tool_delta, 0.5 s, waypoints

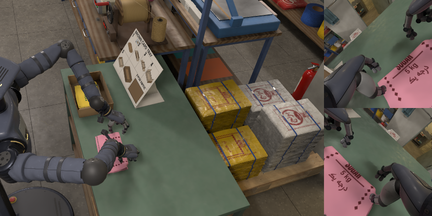R -24 1380 972, -5 100 6, 83 1 56, 46, tips 15 17 124, 24 77 125, 6 77 125, -10 40 66, -21 39 59. L -85 1381 1143, 1 100 -7, -99 0 -13, 45, tips 15 -17 124, 23 -77 125, 6 -77 125, -10 -40 66, -21 -39 60. Base. Camera 2270, 8 72 69, 99 -11 0

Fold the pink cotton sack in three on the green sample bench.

R501501530501499504501t500500500i500500500m500500500r499500500l500500499 L501499530499500496501t500500500i500500500m500500500r500500500l500500500 B500500500
